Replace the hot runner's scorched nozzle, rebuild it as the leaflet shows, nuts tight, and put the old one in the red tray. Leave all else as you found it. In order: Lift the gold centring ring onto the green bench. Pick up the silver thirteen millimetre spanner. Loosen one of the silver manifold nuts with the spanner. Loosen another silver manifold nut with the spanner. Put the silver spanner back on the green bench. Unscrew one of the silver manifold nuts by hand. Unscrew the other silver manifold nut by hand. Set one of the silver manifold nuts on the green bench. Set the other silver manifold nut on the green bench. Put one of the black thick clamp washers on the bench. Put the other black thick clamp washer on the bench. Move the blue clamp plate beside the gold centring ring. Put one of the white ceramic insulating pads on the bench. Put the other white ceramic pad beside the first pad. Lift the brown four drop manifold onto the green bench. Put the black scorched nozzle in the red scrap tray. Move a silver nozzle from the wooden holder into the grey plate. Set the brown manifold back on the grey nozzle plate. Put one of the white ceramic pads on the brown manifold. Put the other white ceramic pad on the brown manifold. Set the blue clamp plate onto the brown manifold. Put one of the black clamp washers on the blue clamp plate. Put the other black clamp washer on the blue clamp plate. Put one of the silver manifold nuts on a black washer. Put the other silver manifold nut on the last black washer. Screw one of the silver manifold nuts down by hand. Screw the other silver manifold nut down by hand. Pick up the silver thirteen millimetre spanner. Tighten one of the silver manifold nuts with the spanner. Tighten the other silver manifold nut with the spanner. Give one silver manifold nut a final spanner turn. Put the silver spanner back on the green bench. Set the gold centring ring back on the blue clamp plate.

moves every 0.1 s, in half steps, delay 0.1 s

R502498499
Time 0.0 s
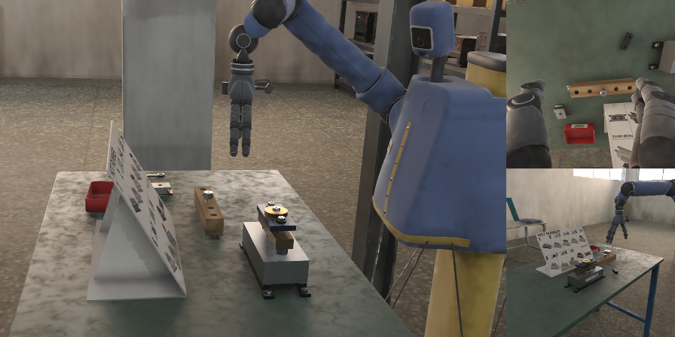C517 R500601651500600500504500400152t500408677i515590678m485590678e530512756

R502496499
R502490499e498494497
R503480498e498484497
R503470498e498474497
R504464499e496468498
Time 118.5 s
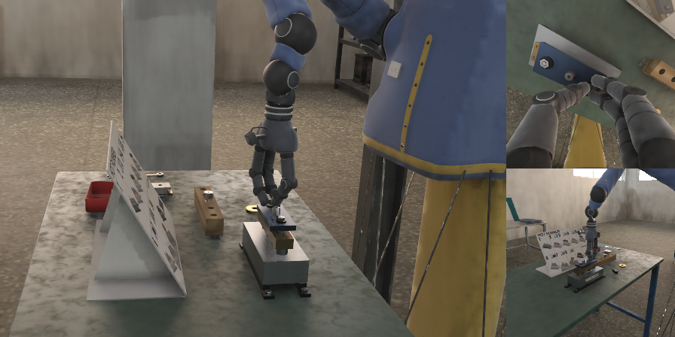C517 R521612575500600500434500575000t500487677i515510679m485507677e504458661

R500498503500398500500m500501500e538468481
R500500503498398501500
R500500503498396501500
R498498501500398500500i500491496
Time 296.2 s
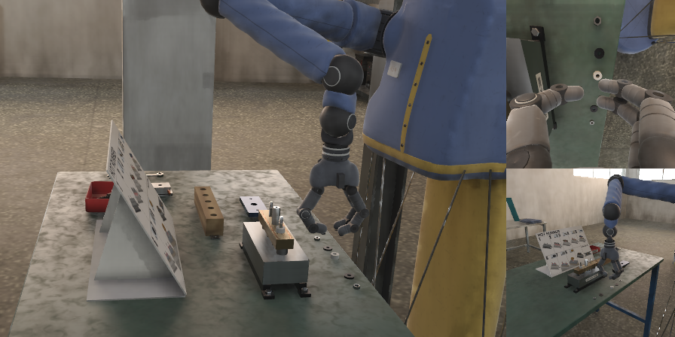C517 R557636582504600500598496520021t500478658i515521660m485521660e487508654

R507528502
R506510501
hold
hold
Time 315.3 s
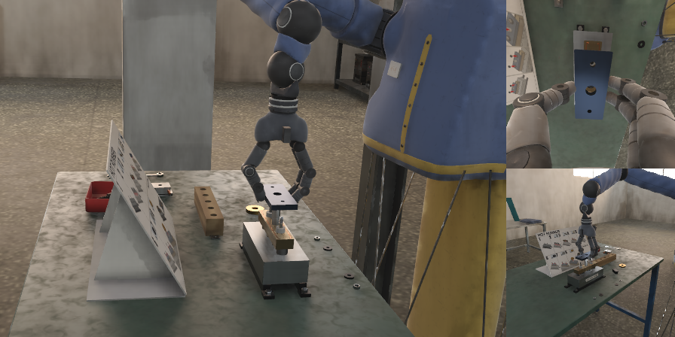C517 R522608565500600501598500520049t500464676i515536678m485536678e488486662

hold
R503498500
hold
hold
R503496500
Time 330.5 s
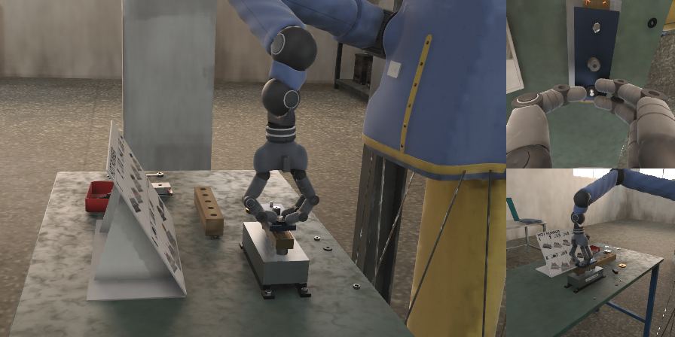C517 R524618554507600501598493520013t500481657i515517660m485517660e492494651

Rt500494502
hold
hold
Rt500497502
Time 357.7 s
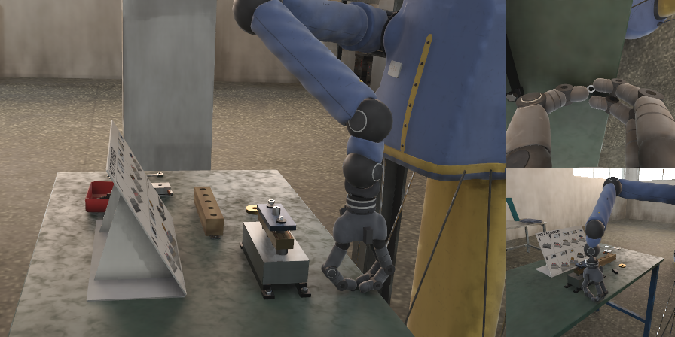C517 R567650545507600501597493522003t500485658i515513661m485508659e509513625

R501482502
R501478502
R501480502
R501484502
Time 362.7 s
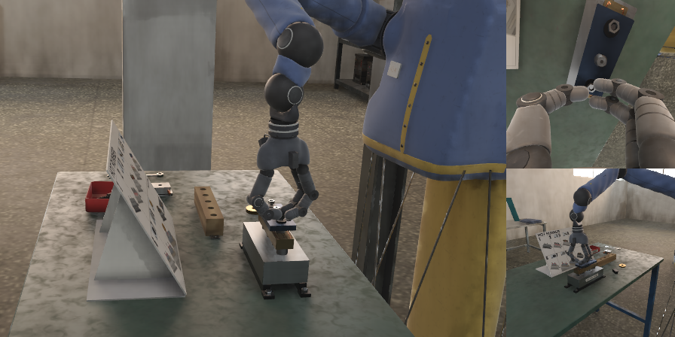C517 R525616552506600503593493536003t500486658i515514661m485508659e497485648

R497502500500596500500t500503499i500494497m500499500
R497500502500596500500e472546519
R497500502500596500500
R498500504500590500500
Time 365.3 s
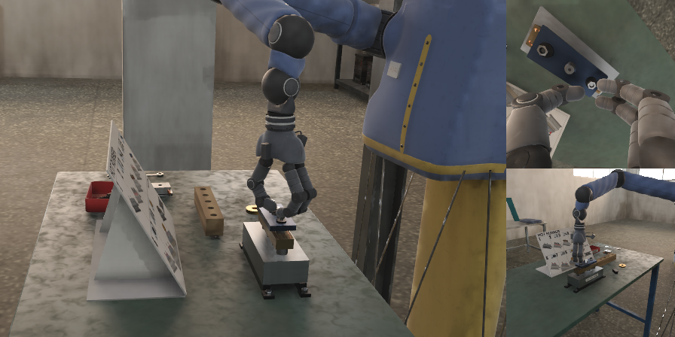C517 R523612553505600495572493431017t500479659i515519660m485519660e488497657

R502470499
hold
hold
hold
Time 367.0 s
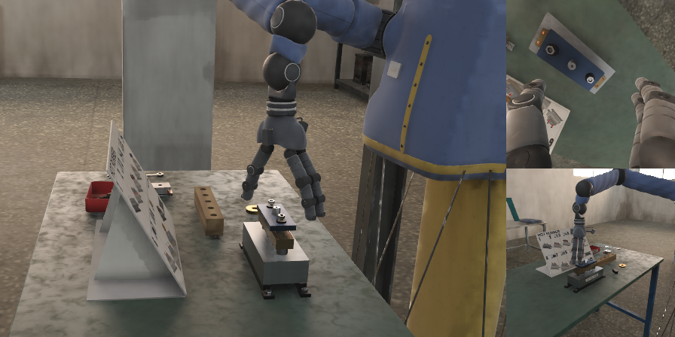C517 R523606553505600496575493435152t500410677i515587679m485588679e488493657

R504496499500412503500t500508499i500490499m500490499
R504498499500400503500t500507500i500489500m500489500
R503498500500398503500t500507500i500488500m500488500e533456477
R503498500500396503500t500506500i500488500m500488500
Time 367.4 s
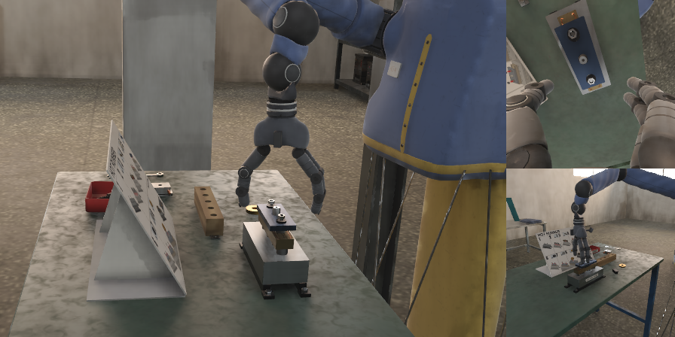C517 R524606553506600499599494488126t500424677i515572678m485572678e493486654

R504496499500396503500t500507500i500489500m500488500
R504496499500398503500t500507500i500488500m500488500e539456478
R504498499500398503500t500508500i500488500m500488500
R504498502498396501500t500509500i500488500m500488500
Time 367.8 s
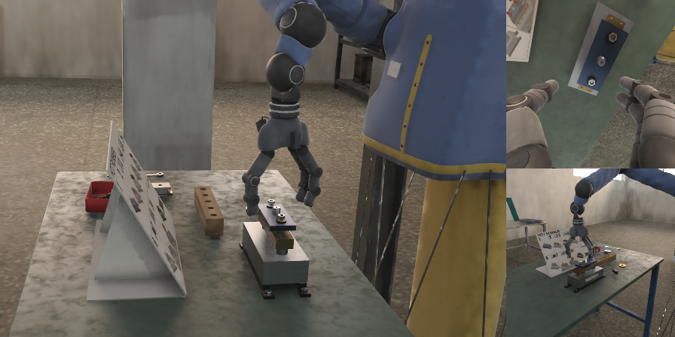C517 R524606553504600502585495552106t500431677i515560678m485559678e501475650

R504498502498396501500t500509500i500488500m500488500e536456485
R502498503498398501500t500510500i500488500m500488500
R504496502498398501500t500510500i500488500m500488500
R506498501497398500500t500509500i500488500m500488500e538460491
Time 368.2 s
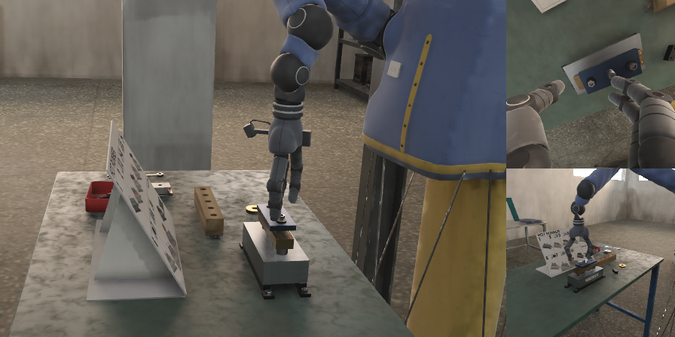C517 R524606553500600503517497599077t500443677i515543678m485543678e509465646

R504496502497396500500t500511500i500488500m500488500
R502496503499396498500t500512500i500488500m500488500
R504498502499398498500t500512500i500488500m500488500
R503498500499398498500t500513500i500494500m500495500
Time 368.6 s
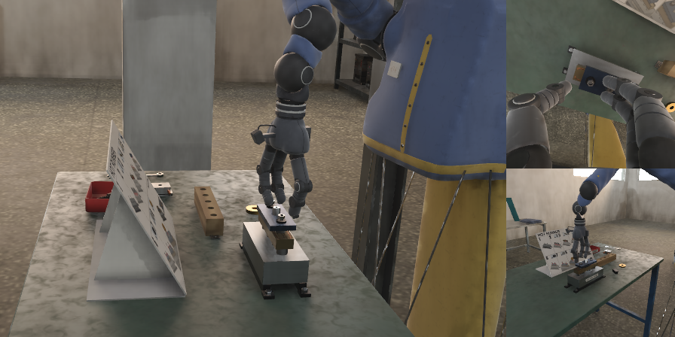C517 R525606553499600502444498583049t500457677i515529678m485528678e518456644

R504498502499398498500t500513500i500494500m500495500
R502498503499398498500t500513500i500496500m500496500e543470487
R502496503499400498500t500503499i500497499m500497499
R504496502499422498500t500511496i500490497m500489497e509494498
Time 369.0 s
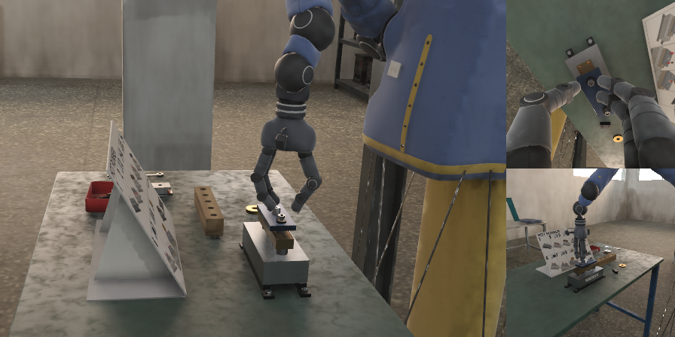C517 R525607554499600501403499523025t500473677i515520678m485520678e527449642

R504498502499446498500t500503499i500498499m500498499e473516508
R500500503500474500500t500512497i500493498m500494498e470520507
R501498502500492500500t500499502i500504502m500504502
R503496500t500501500i500499500m500499500
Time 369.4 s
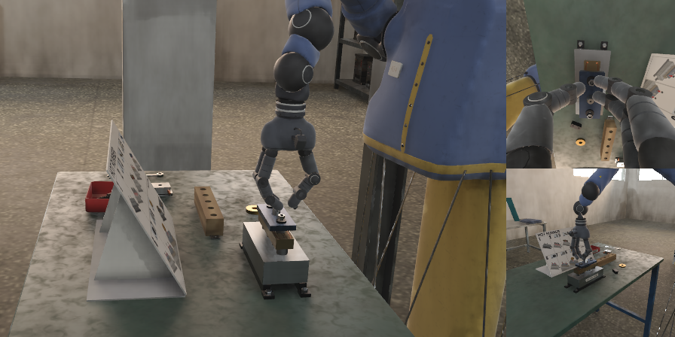C517 R525607554500600500402500481012t500481675i515515677m485515676e526449643

Rt500497502i500505502m500504502
Ri500503501m500503501
hold
R500506500
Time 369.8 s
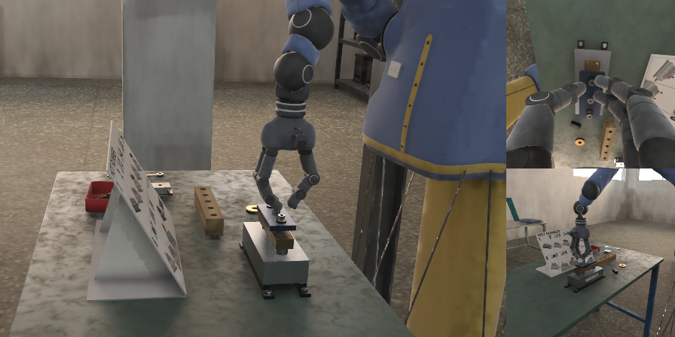C517 R525606554500600500402500480014t500480676i515517678m485517678e526449643

R500516500e482524496
R503524500e474534495
R503528500e471536495
R501520502t500505500i500495500m500495500e476528495
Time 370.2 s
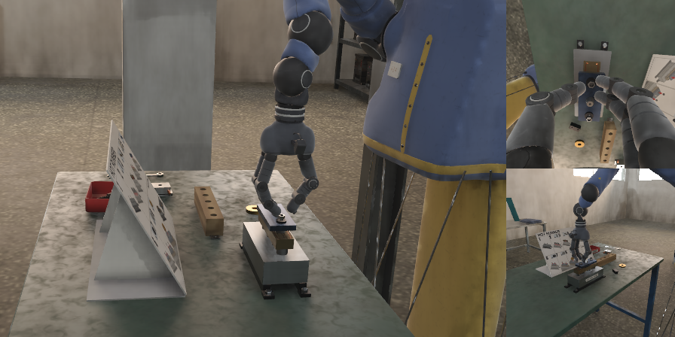C517 R525609554500600500402500480016t500480677i515518678m485518678e523453643

hold
Rt500505500i500494500m500495500
Rt500499500i500494500m500494500
R503498500t500499500i500494500m500495500
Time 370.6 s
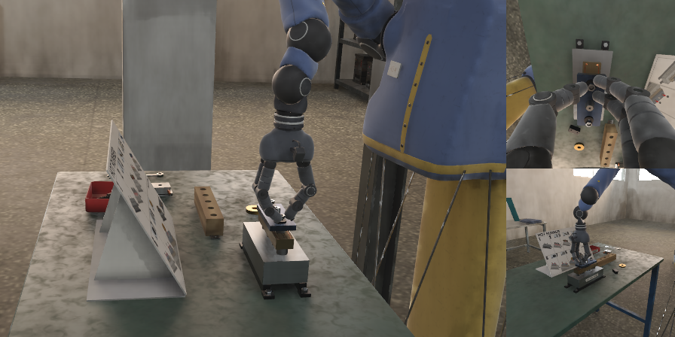C517 R525612554500600500402500481007t500484677i515513678m485514678e520455642

Ri500499500m500494500
R503500500500522500500t500505499i500498499m500499499
R503498500500564500500t500508498i500495498m500497498
R502498499500596500500t500506498i500496498m500498498
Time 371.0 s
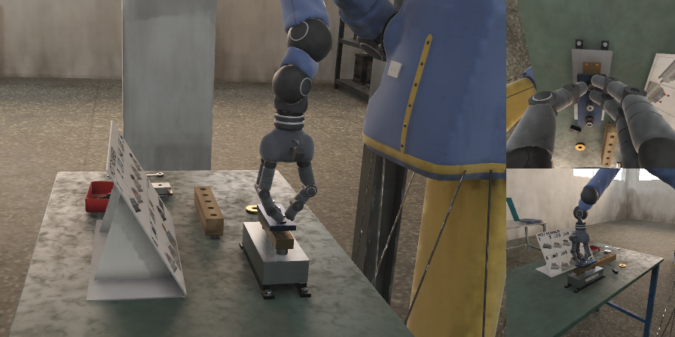C517 R525612554500600500401500486003t500484677i515510679m485509678e520456642

R500498497500608500500t500506498i500496498
R499500498500610500500i500495498m500496498
R502500499500608500500t500507497
R500498500500608500500t500508497i500495498m500495498e464544509
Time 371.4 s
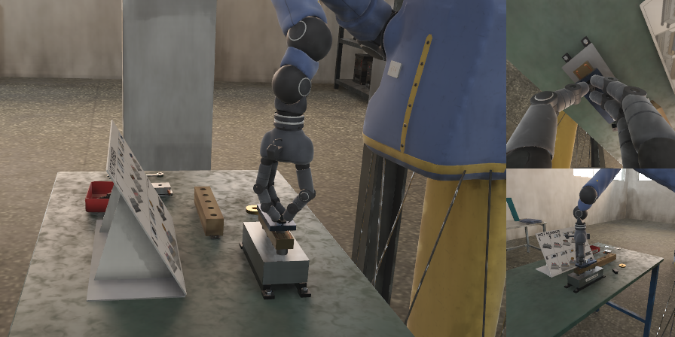C517 R525612553500600500418500557001t500486676i515509678m485509678e510465646

R500498500500608500500i500494498m500494498
R500500500500608500500
R500500500500610500500t500508497
R500500500500608500500
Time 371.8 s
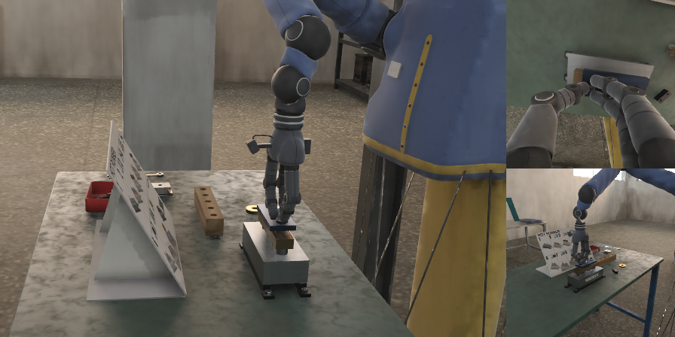C517 R525612553500600500482500598000t500486676i515508678m485510678e502474649

R500500500500604500500e475544504
R498500501500606500500
R501500502501604502500
R501500502500602500500
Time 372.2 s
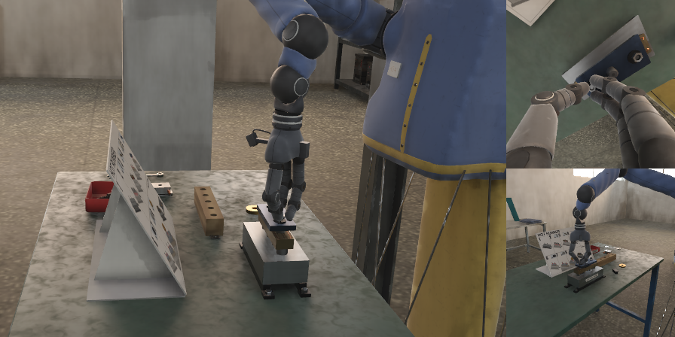C517 R524612553501600500557500582000t500487676i515508678m485511679e496483651

R501500502500602500500e481542504
R501500504500604500500t500508497
R504500505501604502500
R504500505500604500500e487538502
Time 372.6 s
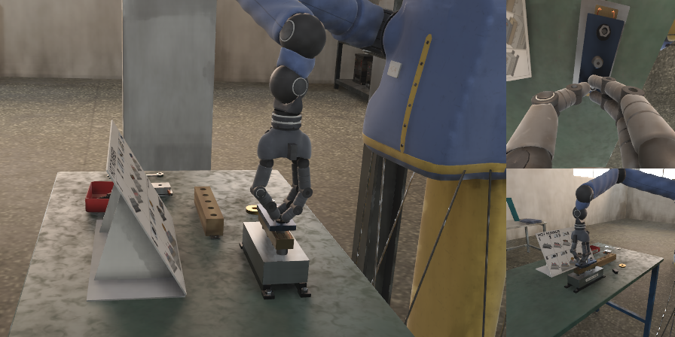C517 R524612553500600500598500522000t500488676i515505677m485509678e492492652

R505500504500604500500
R505500504502604499500
R505500504502600499500
R507500502500598500500
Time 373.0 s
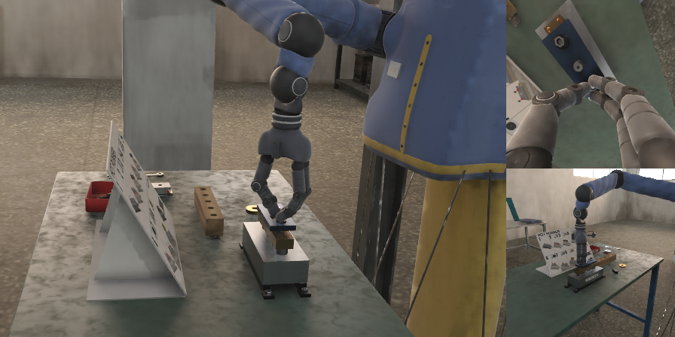C517 R524612554500600500586500449000t500489676i515505677m485509678e489500653

R506500501500596500500i500496498m500494497e493530500
R507500500500592500500e504498495
R506500498500592500500e505488496
R508498497500596500500
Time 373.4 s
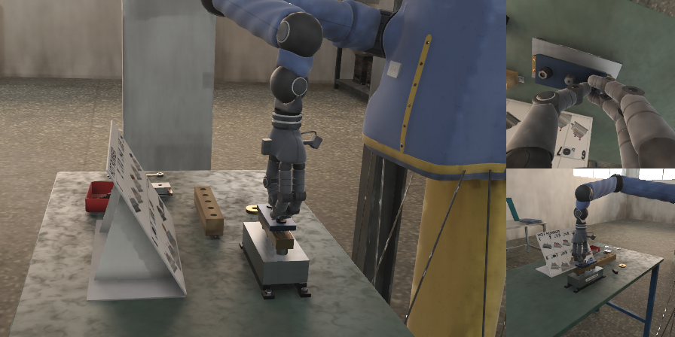C517 R524612555500600500533500405000t500490675i515504676m485504676e487504654

R505500496500596500500t500503499i500499500m500500501e499510498
R504500495500594500500t500502499i500501501m500501501e505492496
R504500495500588500500e502498499
R502500496500562500500t500501500i500505502m500503501e500500500
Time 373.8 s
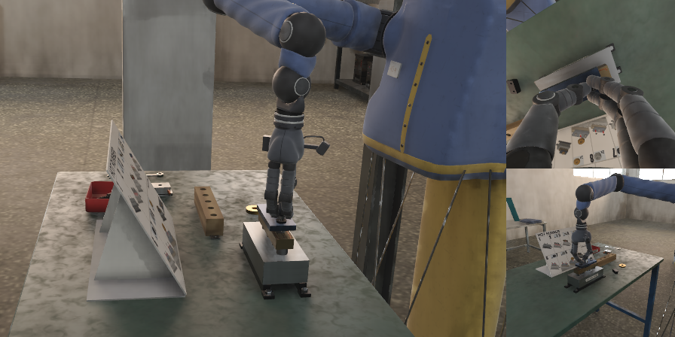C517 R525612555500600500465500406000t500489676i515502675m485504676e488504653

R500498497500526500500t500496500i500511502m500509501e503492498
Rt500492501i500516503m500513502
Rt500492501i500516503m500511501
Ri500515503
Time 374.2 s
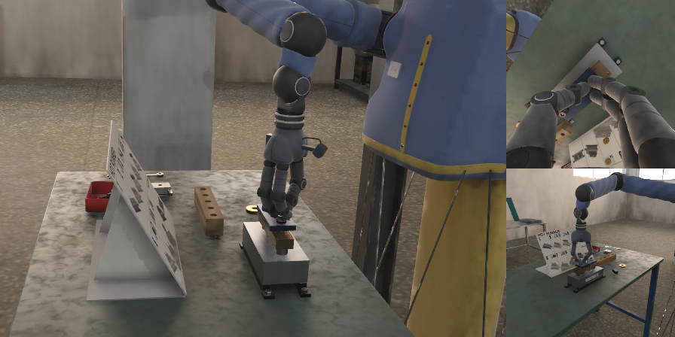C517 R525612554500600500440500420002t500485676i515507675m485512677e489502653

Ri500509501
Ri500502500
Ri500499500
Ri500497500
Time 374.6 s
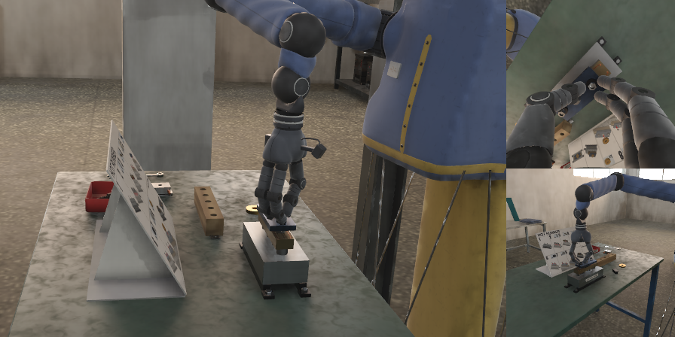C517 R525612554500600500441500420017t500480677i515521678m485518678e488502653

Ri500498500
hold
hold
R502498499500460500500e504484499
R502500499500420500500
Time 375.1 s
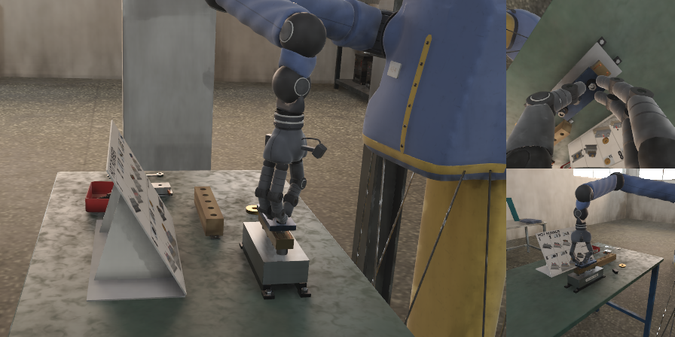C517 R525612554500600500441500419016t500480677i515519678m485518678e489502653

R501498502500402500500
R501498502500398500500e510466500
R500498500500396500500
R502496499500398500500
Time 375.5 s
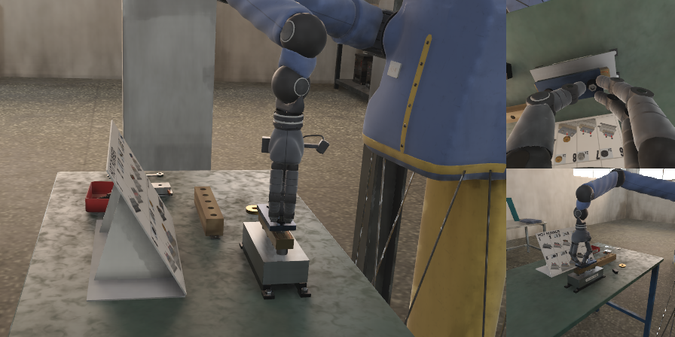C517 R525612555500600500502500400016t500480677i515519678m485518678e491495652

R499498498500398500500e515464496
R499496498500396500500
R502498499500398500500e520464493
R502498499500396500500
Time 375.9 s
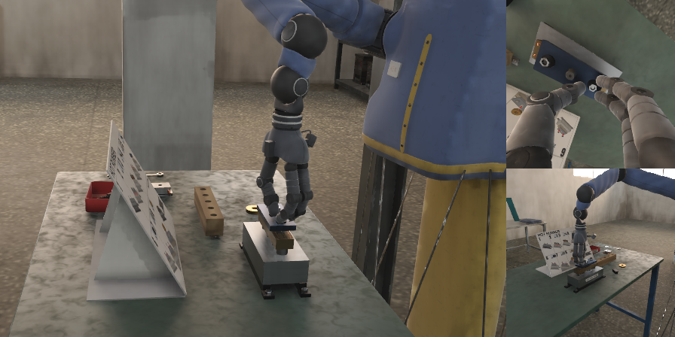C517 R524612554500600500562500422016t500480677i515519678m485518678e494487651

R500498497500398500500e524462492
R500496497500396500500
R503496498500396500500
R503496498500394500500e530458490
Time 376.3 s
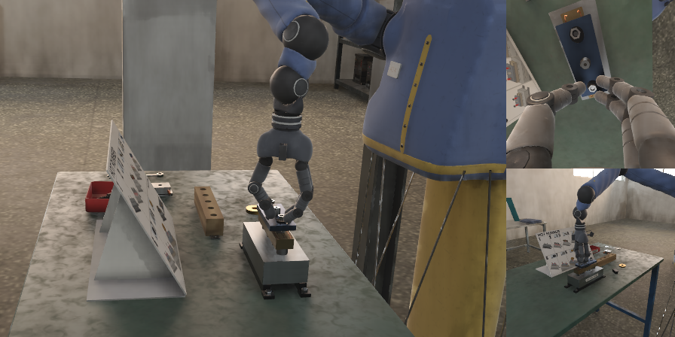C517 R524612554500600501600500495016t500480677i515519678m485518678e499478649

R503498498498392501500
R504498499500392500500
R504498499500392500500e535460486
R502496499500392500500
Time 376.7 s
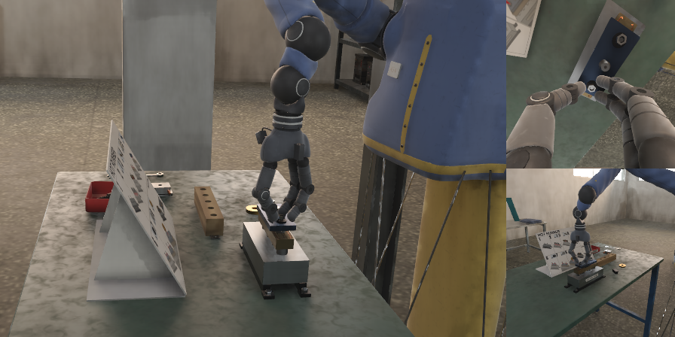C517 R524612553500600501574500567016t500480677i515519678m485518678e506469647

R504498499500390500500e542458486
R504498499500392500500
R506496501500394500500
R503496500499392498500e544466485
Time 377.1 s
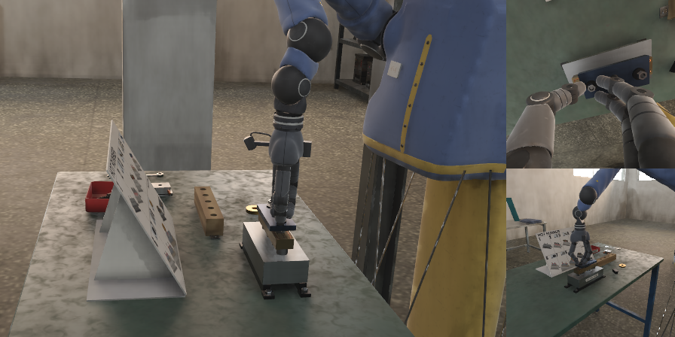C517 R525613553500600501504499600016t500480677i515519678m485518678e516460643

R504498502499390498500
R504498502500394500500
R502498503498396501500e535480486
R502496503500402500500e515492494
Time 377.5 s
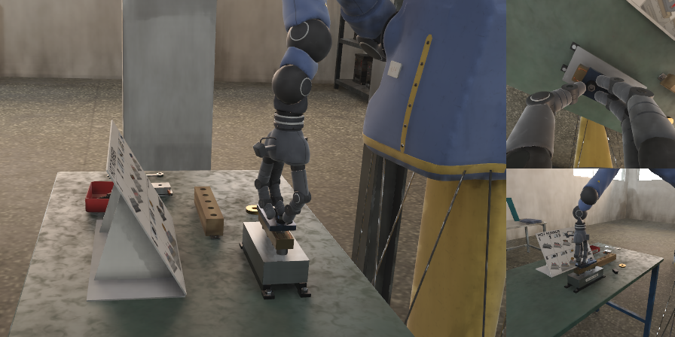C517 R525612553500600501432500573016t500480677i515519678m485518678e526452639

R502496503500410500500e503500498
R501498502500414500500e499502498
R501500502500414500500e491508502
R502500503500428500500t500505500i500495500m500496500e491508502
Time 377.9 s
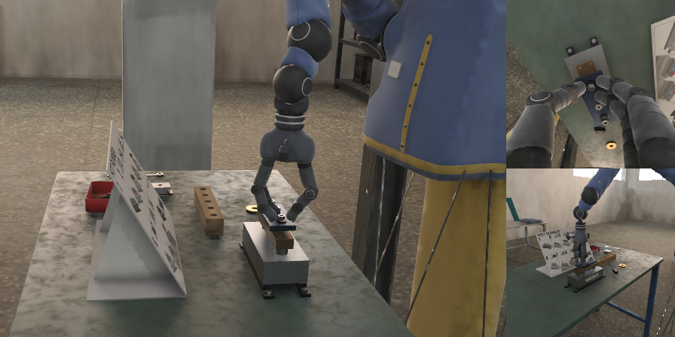C517 R525612554500600500401500514016t500480677i515519678m485518678e529450639

R502498503500460500500
Rt500505500i500495500m500496500
R503498500t500506500i500495500m500496500
Rt500501500i500495500m500496500
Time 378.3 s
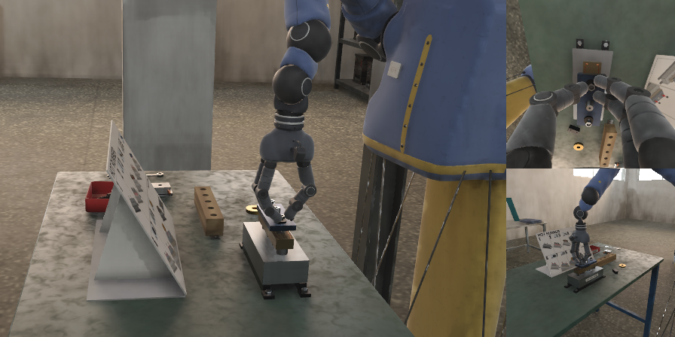C517 R525612554500600500402500480008t500484677i515514678m485515678e529450639

Ri500494499m500496500
R500498500500516500500m500495500
R502498499500558500500i500497500m500495500
R502498499500594500500t500504498i500499499m500500499
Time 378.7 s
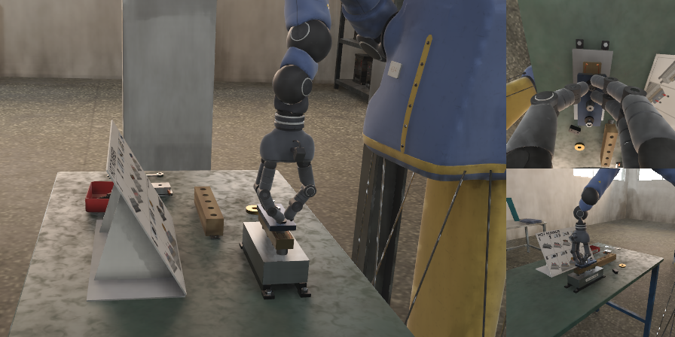C517 R525613554500600500401500484002t500485677i515509678m485510678e528451639

R502498499500608500500t500508497i500496498m500498498
R502498499500608500500t500511496i500494497m500496497
R500498500500608500500m500495498
R500498500500608500500i500495498e454544512
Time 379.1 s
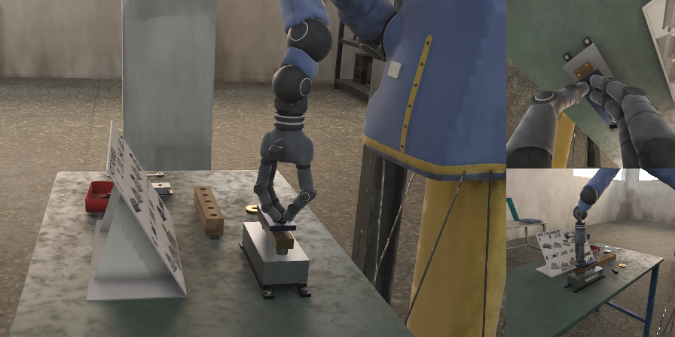C517 R525612553500600500415500553000t500486677i515508677m485510677e517458643

R500500500500608500500
R501500502500608500500i500497499m500493497
R500500503500610500500
R500500503500608500500i500499500e468544507
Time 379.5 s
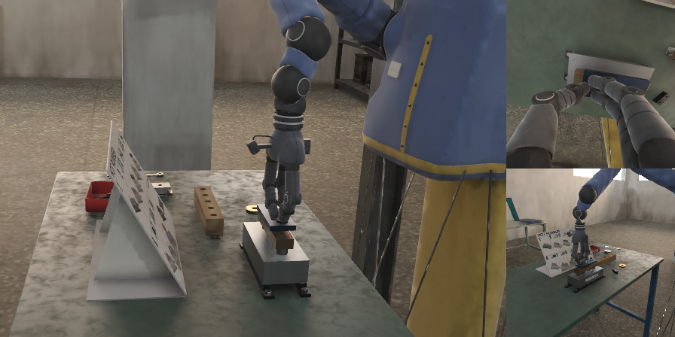C517 R525612553500600500479501598000t500487677i515505676m485511678e508467647

R500500503500608500500
R500500503502608499500
R502500503502606499500
R501502504501606502500i500497499m500492497e474548505
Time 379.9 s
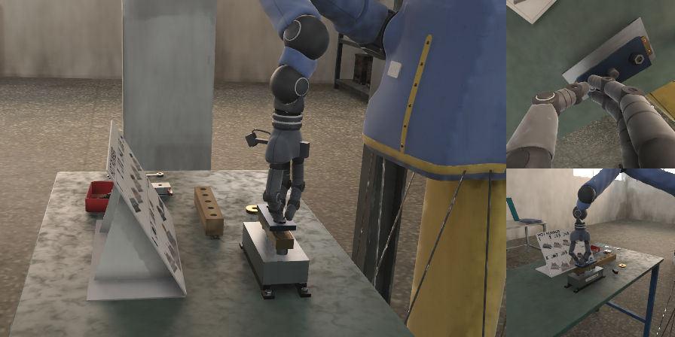C517 R524612553500600499554500584000t500488676i515504676m485510678e500477649

R501500504501604502500t500506498i500500499m500497499
R502500506500604500500t500504499i500502501m500499500e478544504
R504502505500602500500
R504502505502602499500
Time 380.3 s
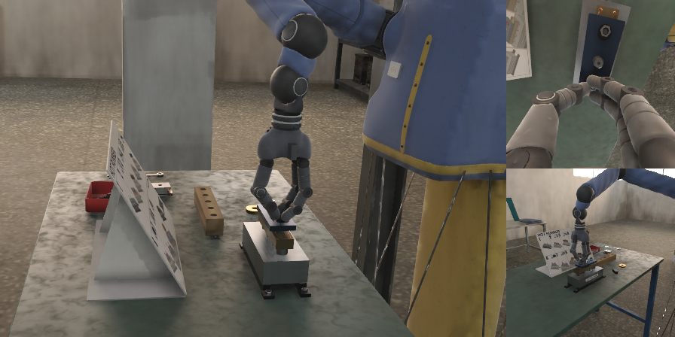C517 R524612553500600499597500523000t500489676i515503675m485508677e495486651

R505502504502602499500t500504498i500502501m500497499e482544503
R505502504500604500500i500501501
R507502502500602500500
R508502501500602500500e487542500
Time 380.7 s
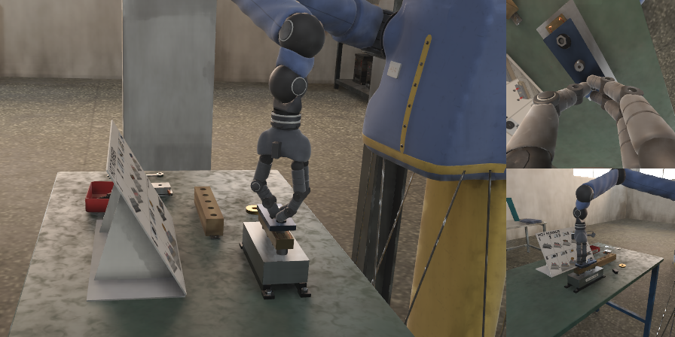C517 R524612554500600500587500450000t500489676i515503676m485510678e491494653

R507502500502600499500
R507502500502600499500e492534499
R506502498500600500500
R506502498500600500500
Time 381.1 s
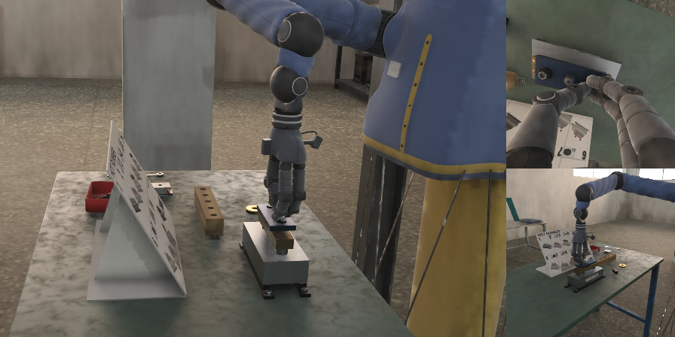C517 R524612555501600500531500405000t500489676i515502676m485509678e488502654

R505500496500596500500e501512494
R503502498500594500500e507492492
R503500498500584500500e504498495
R502500496500554500500t500501499i500506502m500501500e502496499
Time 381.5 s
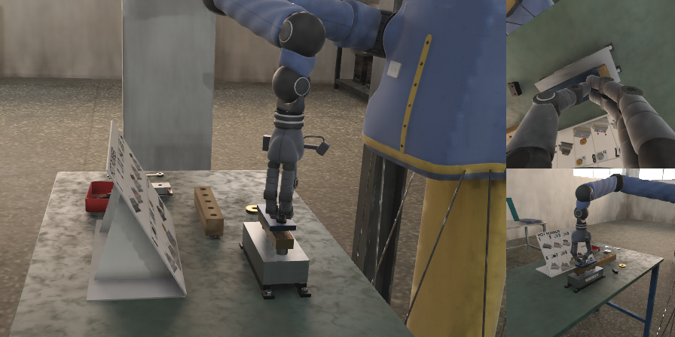C517 R525612555500600500462500408000t500489676i515501675m485508677e488504653

R500500497500520500500t500495500i500512502m500506500
Rt500492501i500517503m500510501e505490496
Rt500492501i500517503m500509501
Ri500516503
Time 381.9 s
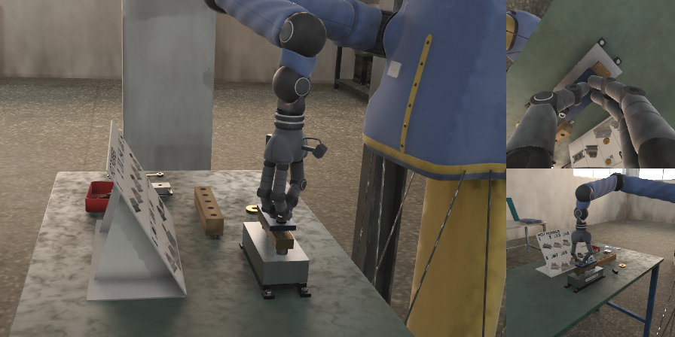C517 R525612554500600500440500420003t500485676i515507675m485513677e488503653

Rt500498500i500507501
R503496500500492500500i500501500
R503498500500460500500i500498500
R502498499500424500500e507474500
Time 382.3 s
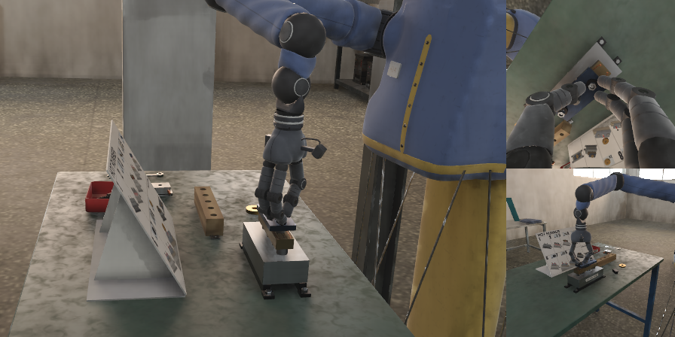C517 R525612554500600500441500419017t500480677i515521678m485518678e489502653

R502498499500404500500i500498500
R500496500500398500500
R501498502500396500500e510468500
R500498500500398500500
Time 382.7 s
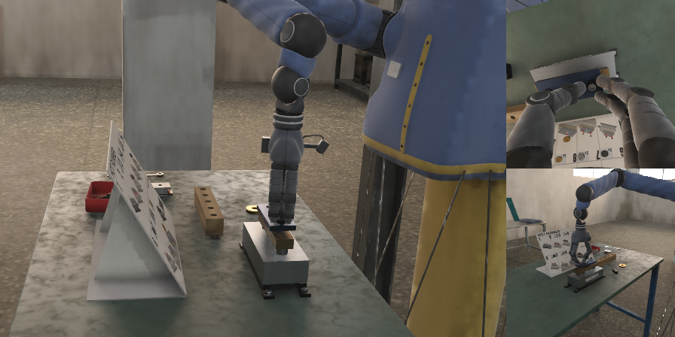C517 R525612554500600500502500400016t500480677i515519678m485518678e490496652

R500498500500398500500e516462495
R500498497500396500500
R500496497498396501500
R500498497498396501500e521460494
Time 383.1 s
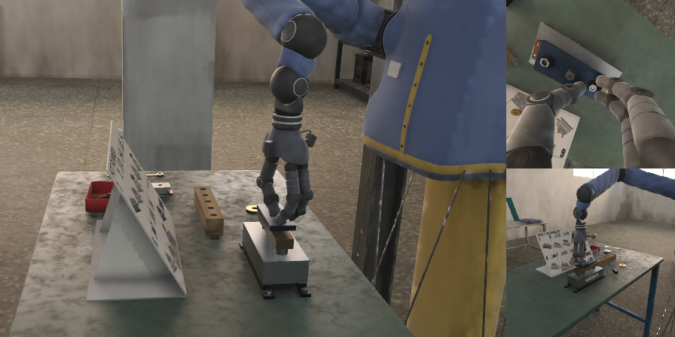C517 R524612554500600500569500428016t500480677i515518678m485518678e494487651

R502498499500396500500
R502496499500396500500
R503498498500398500500e528464487
R502498496500398500500
